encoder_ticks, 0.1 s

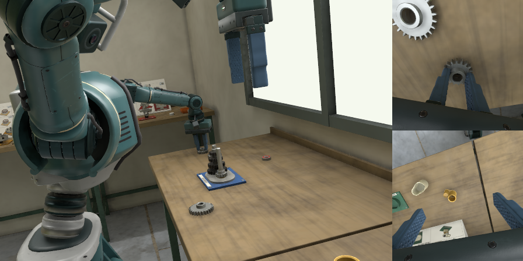R joints -13 125 42 103 -50 104 -145, 354 -325 376, 0 0 -100, 0 100 0, 110. L joints 98 81 -118 66 93 -67 50, 399 660 27, 6 13 -99, -90 44 0, 25. Torso joints 407. Base. Camera 195 -880 420, 12 97 -20, 98 -15 -14
1898,3467,2525,3215,1476,3227,393,110,3162,2968,707,2799,3108,1287,2614,25,407,0,0,2048

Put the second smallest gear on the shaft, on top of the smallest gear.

1899,3466,2524,3216,1476,3227,393,110,3182,2981,720,2819,3088,1258,2624,0,407,0,0,2048
